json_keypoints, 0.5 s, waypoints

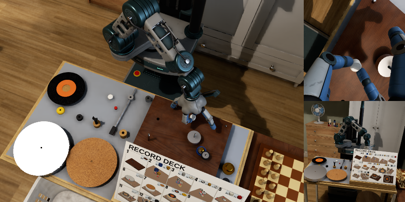R 347 317 866, 3 17 -99, 98 -18 -1, 18, tips 0 -17 156, 97 0 156, 0 20 157, -97 0 156. Base. Camera 907 370 2053, -41 -18 -89, -42 91 1
{"arm": {"points": [344.0, 296.7, 984.0, 328.6, 320.2, 865.8, 365.6, 313.5, 865.6], "thumb": [0.0, -16.6, 156.4], "index": [97.4, 0.0, 155.6], "middle": [0.0, 20.0, 157.0], "ring": [-97.4, 0.0, 155.8]}, "base": [0.0, 0.0, 0.000]}

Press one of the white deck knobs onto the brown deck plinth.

{"arm": {"points": [311.7, 409.5, 985.4, 304.5, 432.2, 867.2, 326.8, 427.4, 867.1], "thumb": [0.0, -5.2, 150.1], "index": [97.1, 0.0, 155.8], "middle": [0.0, 0.8, 146.5], "ring": [-97.3, 0.0, 155.9]}}
